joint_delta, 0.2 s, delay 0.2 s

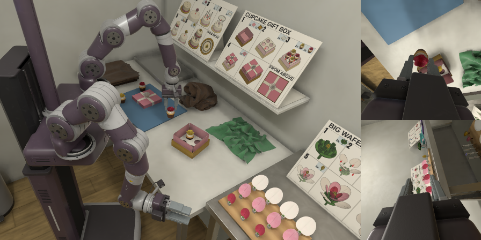R joints 21 49 85 58 1 -103 90, 437 -339 119, 93 -38 0, 0 0 -100, 47. L joints 12 37 13 113 -1 16 79, 402 262 151, 0 0 -100, 100 0 0, 38. Torso joints 802. Base. Camera 338 -878 983, 8 78 -62, 100 -6 5

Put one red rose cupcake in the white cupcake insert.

R501500500500499499500500 L389585452354513605598497 B500500500
